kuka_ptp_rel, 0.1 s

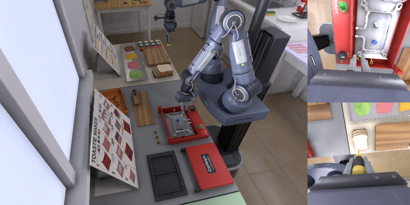R joints -31 -10 -36 105 -26 82 -1, 320 -354 1110, 0 0 -100, 0 -100 0, 29. L joints -64 45 -50 127 28 32 87, 329 88 886, 0 0 -100, 100 0 0, 13. Torso joints 525. Base. Camera 662 840 1691, -14 -71 -69, -98 20 -1

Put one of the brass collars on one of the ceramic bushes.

R: GRIP(0.3)
L: PTP_REL {A1 0.35, A2 0.21, A3 0.35, A4 0.06, A5 0.23, A6 -0.38, A7 -0.20}
L: GRIP(0.0)
